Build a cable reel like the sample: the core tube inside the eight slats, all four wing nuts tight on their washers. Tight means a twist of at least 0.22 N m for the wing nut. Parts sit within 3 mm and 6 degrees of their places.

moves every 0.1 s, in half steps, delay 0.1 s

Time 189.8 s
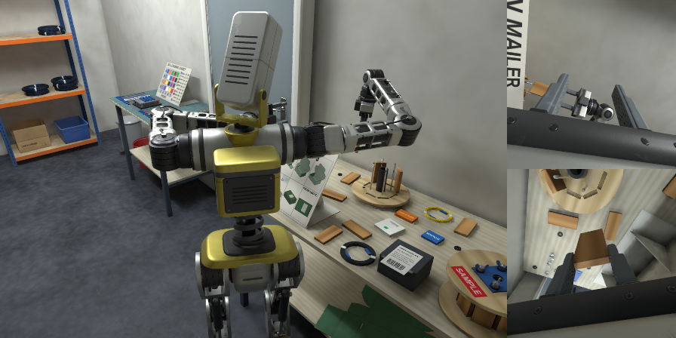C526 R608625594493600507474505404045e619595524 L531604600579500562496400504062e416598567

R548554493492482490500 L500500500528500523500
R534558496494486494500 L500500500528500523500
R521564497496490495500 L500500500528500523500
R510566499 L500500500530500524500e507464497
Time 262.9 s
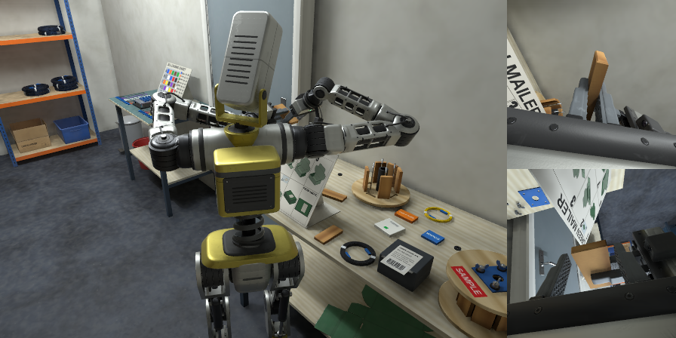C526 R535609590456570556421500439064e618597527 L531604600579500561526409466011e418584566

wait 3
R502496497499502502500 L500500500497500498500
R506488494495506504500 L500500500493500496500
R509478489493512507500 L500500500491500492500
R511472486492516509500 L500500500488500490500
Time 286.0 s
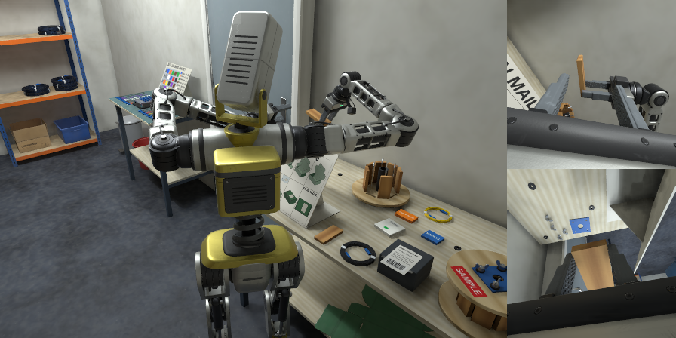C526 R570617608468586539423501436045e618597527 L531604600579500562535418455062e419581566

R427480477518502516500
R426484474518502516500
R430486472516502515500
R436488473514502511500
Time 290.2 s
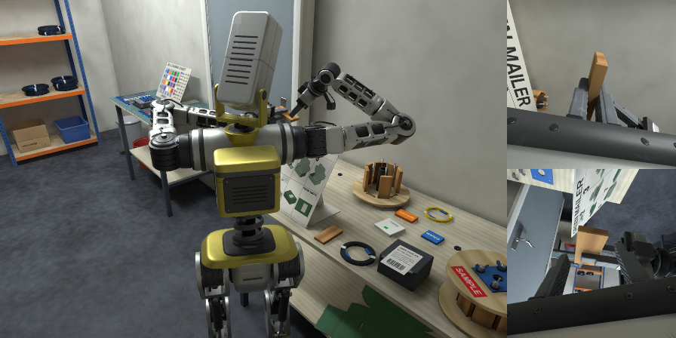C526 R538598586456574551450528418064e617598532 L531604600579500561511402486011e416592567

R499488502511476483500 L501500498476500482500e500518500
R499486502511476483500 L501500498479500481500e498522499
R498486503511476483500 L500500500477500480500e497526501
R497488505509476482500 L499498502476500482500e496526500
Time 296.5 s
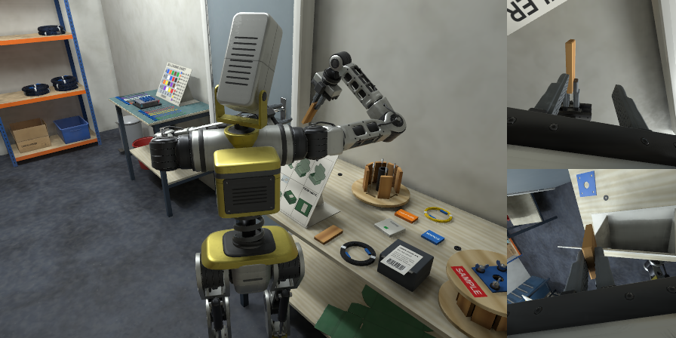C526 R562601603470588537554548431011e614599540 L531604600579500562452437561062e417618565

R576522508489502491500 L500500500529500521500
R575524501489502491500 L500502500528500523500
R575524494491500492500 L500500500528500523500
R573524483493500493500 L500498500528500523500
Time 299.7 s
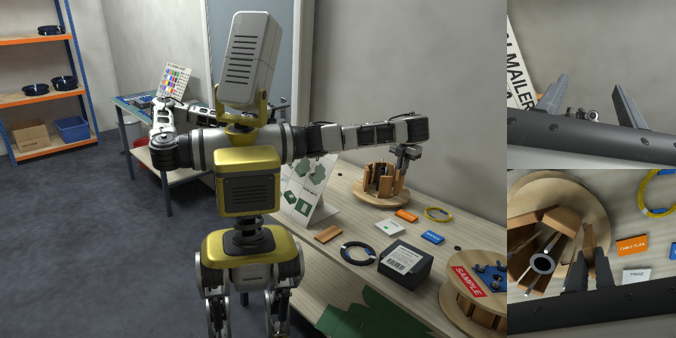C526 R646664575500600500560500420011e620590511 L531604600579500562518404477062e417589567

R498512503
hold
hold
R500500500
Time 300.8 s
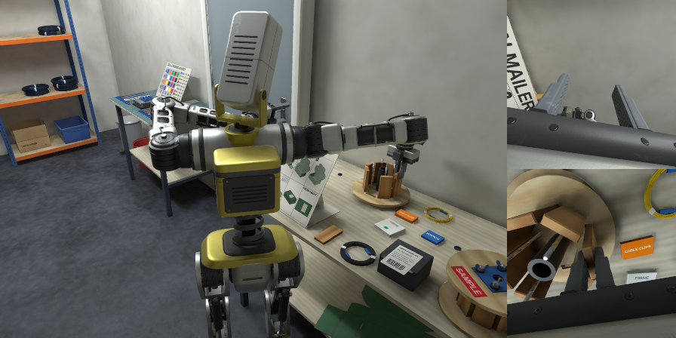C526 R644668577500600500560500420011e620591512 L531604600579500562518404477062e417589567

R496504502
hold
R500500500
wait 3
R501502498
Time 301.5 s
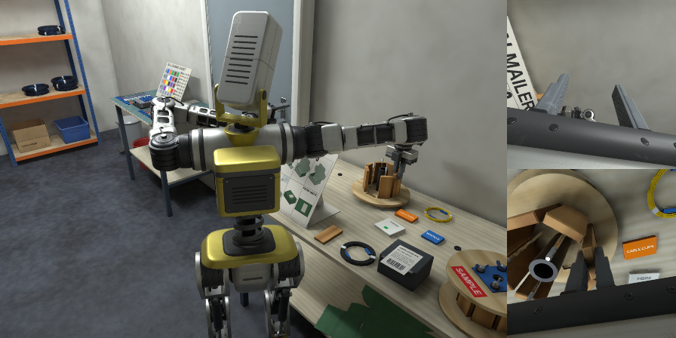C526 R644668577500600500560500420011e620591513 L531604600579500562518404477062e417589567

R503504499
R503506499
R500506500
R500508500
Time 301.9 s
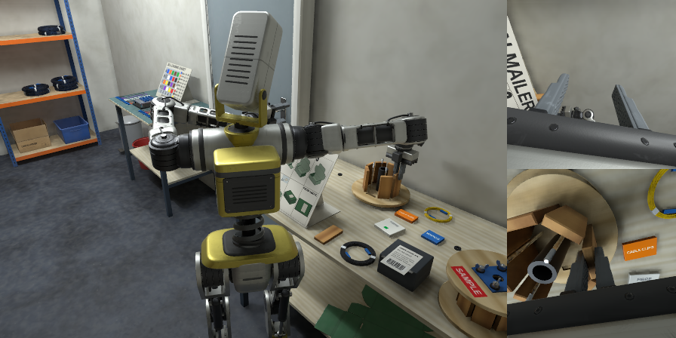C526 R644669577500600500560500420011e620592513 L531604600579500562518404477062e417589567

R500508500
R499508502
hold
R499506502
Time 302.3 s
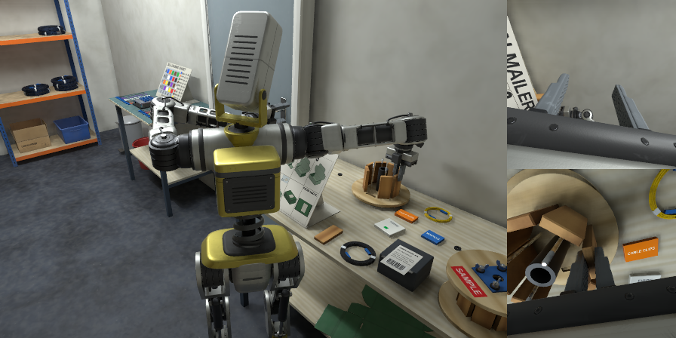C526 R644670577500600500560500420011e620592513 L531604600579500562518404477062e417589567

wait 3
R499504502
R500502500
hold
hold
R499502502500500500517
hold
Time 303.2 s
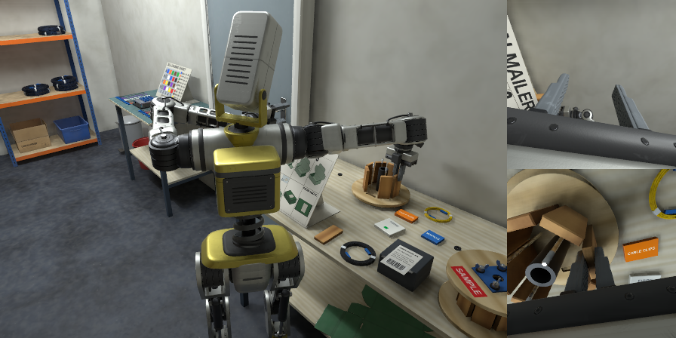C526 R644670577500600500560500420011e620592513 L531604600579500562518404477062e417589567

hold
hold
hold
hold
R500492500
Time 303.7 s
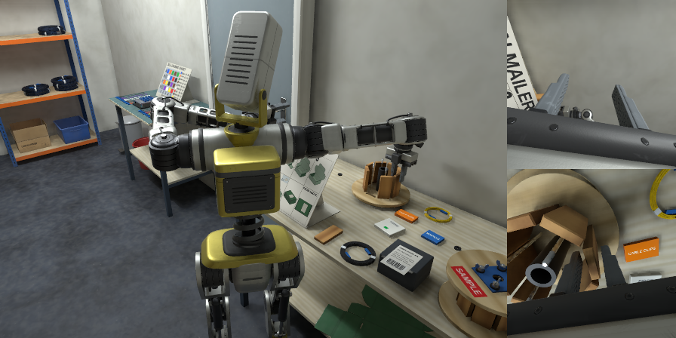C526 R644671577500600500560500420028e620592514 L531604600579500562518404477062e417589567

R501482498
R499470497
R498458499
R498448499e501500487
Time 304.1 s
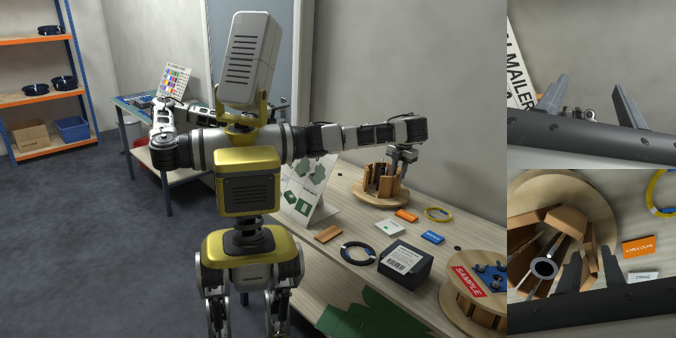C526 R644666577500600500560500420028e620591512 L531604600579500562518404477062e417589567

R496444495499500502503
R491452485498500503500
R482466472495500504506 L500500500
R469480459494500506500
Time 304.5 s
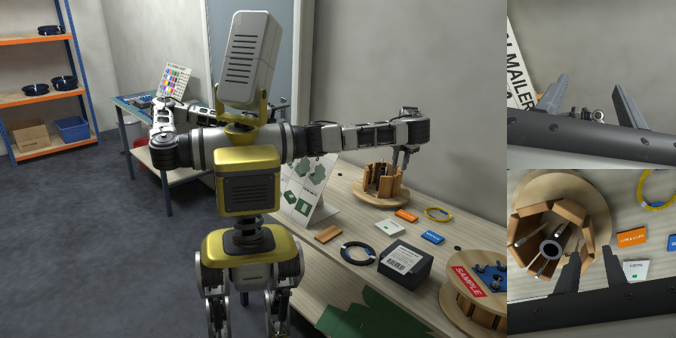C526 R642655575499600499560500420037e620590509 L531604600579500562518404477062e417589567

R458490447495500508506
R454498439493498510500
R452502438491498511507
R451504435491498511500
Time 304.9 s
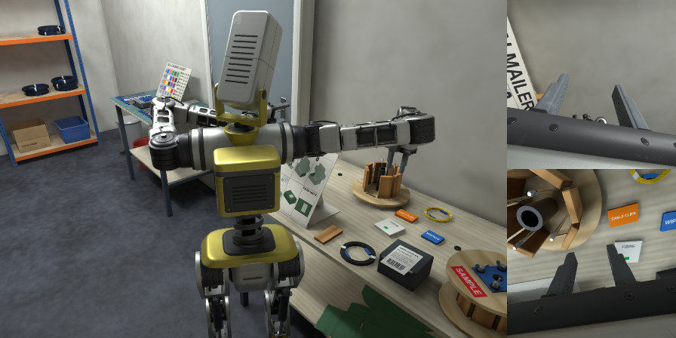C526 R633653563493600495561500421050e618586499 L531604600579500562518404477062e417589567

R451504432491500511505
R449506436492500512500
R448512440492498512500
R448520447490498512500
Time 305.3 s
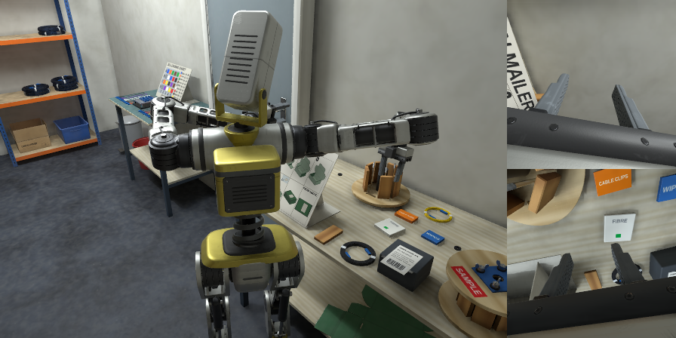C526 R622655550485598489561500421055e615581489 L531604600579500562518404477062e417589567

R444526454490500512500
R441534459489500514500
R440538461489498514505
R441540462489498514500
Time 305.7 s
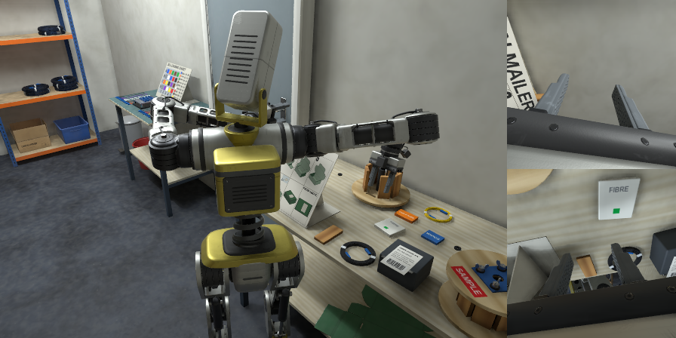C526 R610661540476595481562500421055e613579485 L531604600579500562518404477062e417589567

R443542466489498514500
R445542471490498512497
R445540474493500510500
R446540480495500508500
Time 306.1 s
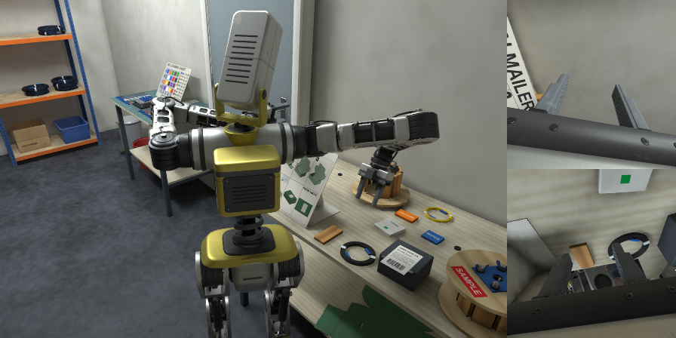C526 R598670533468591473563499422057e614580487 L531604600579500562518404477062e417589567

R448542485
R447542490498498503500 L500500500
R450538489498498503500e509518523
R456532491
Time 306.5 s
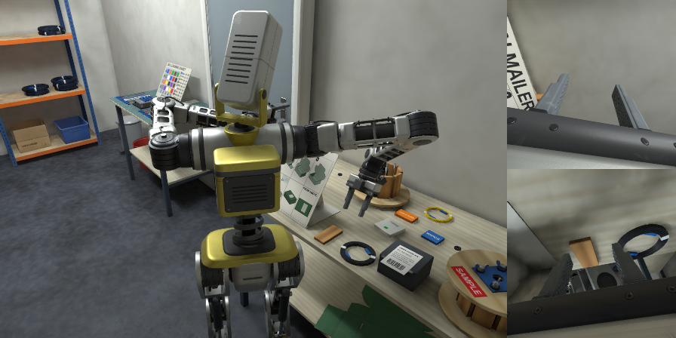C526 R586679530465589471564500423057e616582492 L531604600579500562518404477062e417589567

R463528491499500502500
R474520493
R483514496
hold
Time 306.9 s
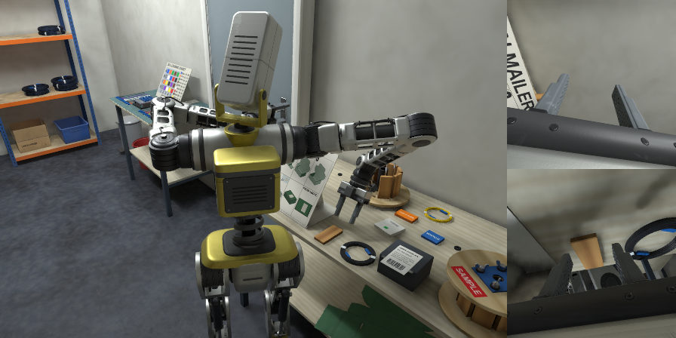C526 R579684528464588470564500423057e617585496 L531604600579500562518404477062e417589567

hold
R500500500
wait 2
R497504501
R493508500
R489516498
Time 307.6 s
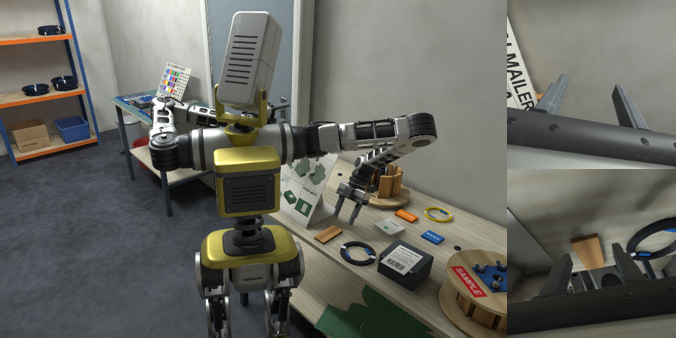C526 R578685528464588470564500423057e618585497 L531604600579500562518404477062e417589567

R485522497
R482526498
R483526496
R489524495
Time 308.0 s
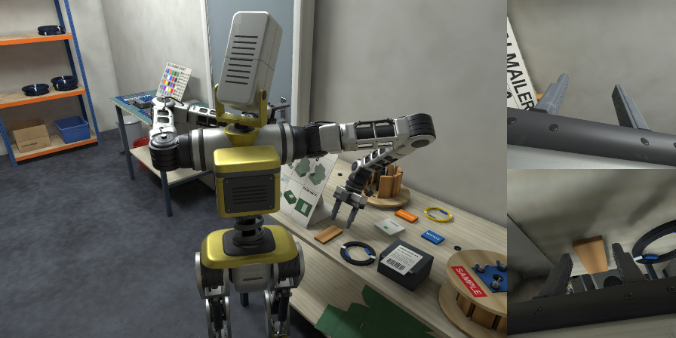C526 R575689528464588470564500423057e619588501 L531604600579500562518404477062e417589567

R489520495
R493514496
R497510498
R498506499
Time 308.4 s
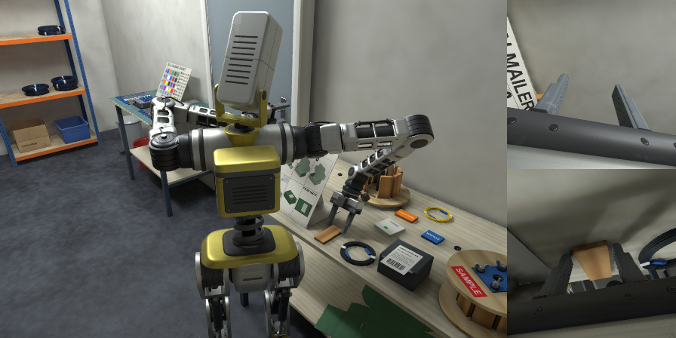C526 R573694527464588470564500423057e619590505 L531604600579500562518404477062e417589567

hold
hold
hold
R500500500500498500460
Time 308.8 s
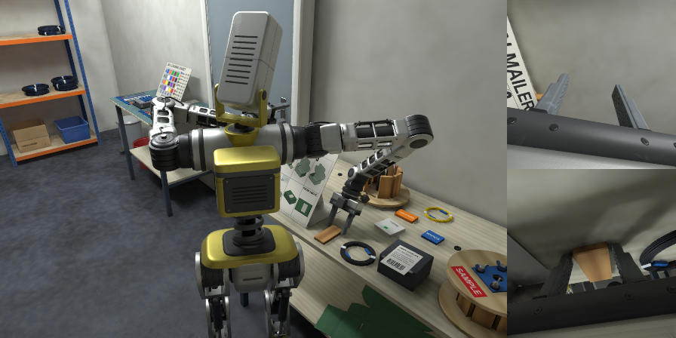C526 R573695526464588470564500423057e619590506 L531604600579500562518404477062e417589567

R500500500500498500460
R500500500500500500460
R500500500500500500490
R500500500500500500490
R500500500500500500490
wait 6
R502494501
R505488503
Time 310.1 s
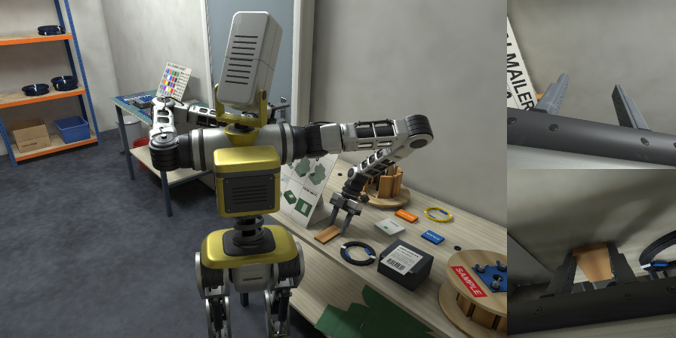C526 R573694526464588470564500423045e619590506 L531604600579500562518404477062e417589567

R511480505
R517472506500502500500
R531464508
R543460511500504500500e492482457
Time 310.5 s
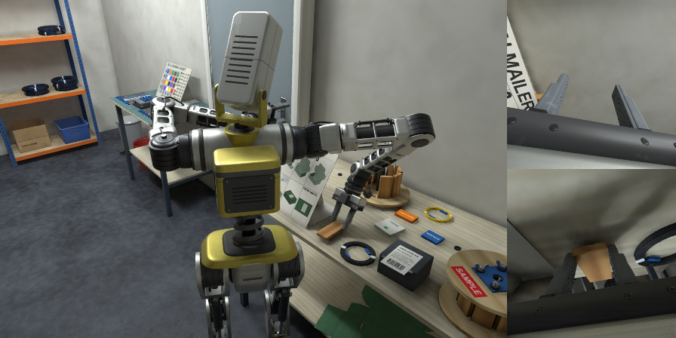C526 R576689527464588470564500423045e619588502 L531604600579500562518404477062e417589567

R555460511500506500500e490484456
R558460514501508498500e489484462
R558458516501510498500e488486466
R555454521500514496500
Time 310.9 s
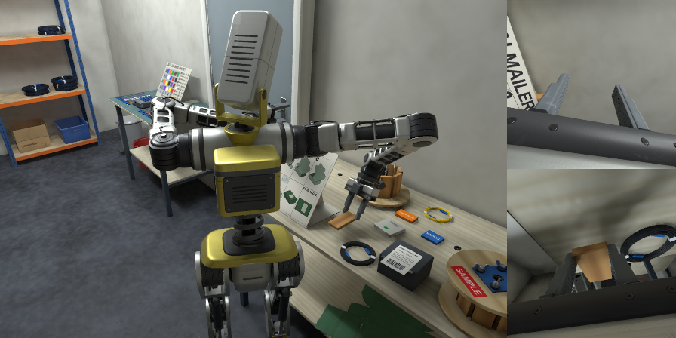C526 R588681530463589473560500420045e617584493 L531604600579500562518404477062e417589567

R547452530502518494500
R540452538502522494500
R537448543502526494500
R534446546503528492500
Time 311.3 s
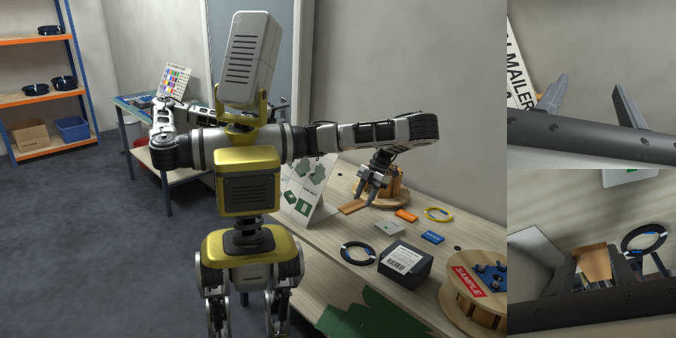C526 R598670537463591479548499412045e615582488 L531604600579500562518404477062e417589567

R533446548503528492500
R534446546504530493500
R537446546504530493500
R536446544502528494500
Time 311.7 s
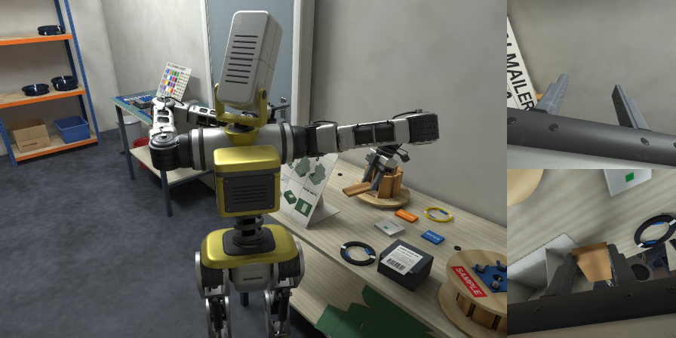C526 R605658547465593489527499404045e614580487 L531604600579500562518404477062e417589567

R527448546502528494500
R518450550503528495500
R504450553502528497500
R490452556502528501500
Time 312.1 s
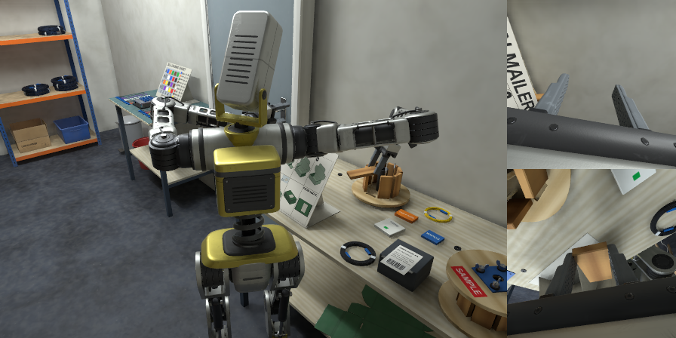C526 R611647557468595498506500400045e614580489 L531604600579500562518404477062e417589567

R476456556502528504500
R468458558501528506500
R461458560503526507500
R458458561503526507500
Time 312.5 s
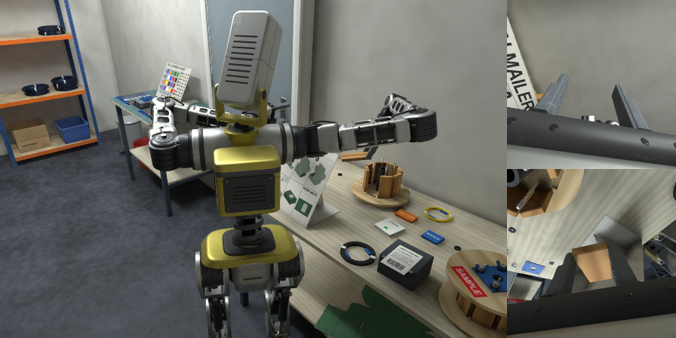C526 R605637570465594506485501401045e616581494 L531604600579500562518404477062e417589567

R459460559503528507500
R461462556503528507500
R463462557503528507500
R464460560503528507500
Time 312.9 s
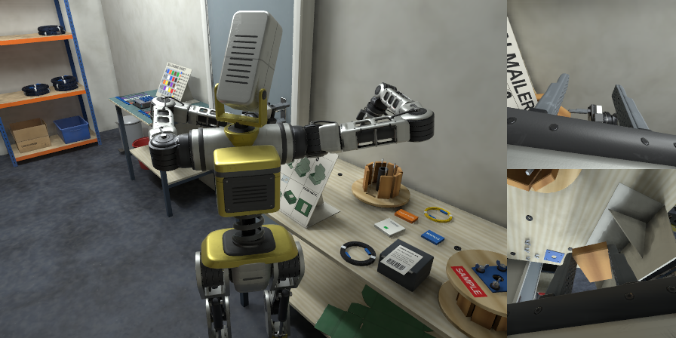C526 R597629582463592515466502406045e618583501 L531604600579500562518404477062e417589567

R463458562503528507500
R461458560503528507500
R462460559503526507500
R461462556503526507500
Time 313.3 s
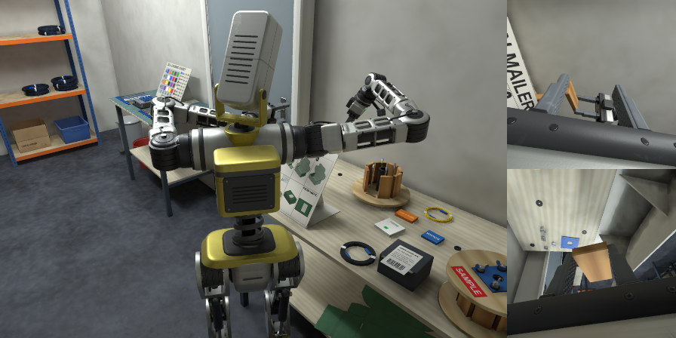C526 R588620595463590524447501415045e619587511 L531604600579500562518404477062e417589567

R458466547505526508500
R452470533506522509500
R443476515508518510500
R435480501511514512500
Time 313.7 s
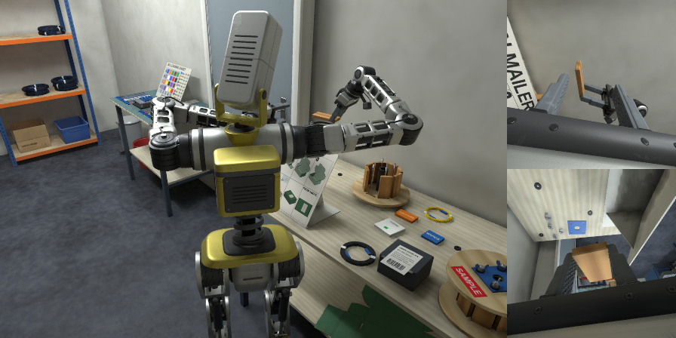C526 R579613604463587533433500426045e619594522 L531604600579500562518404477062e417589567

R428484489513512513500
R423488483513512513500
R422490481513510513500
R425490480515510514500
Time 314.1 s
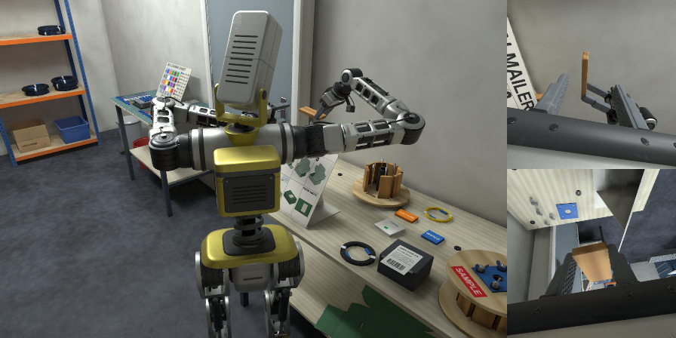C526 R563610602460580545426501433045e619592520 L531604600579500562518404477062e417589567

R429488480513510513500
R436488480510508511500
R445492479506504509500e500512512
R452496474506502506500
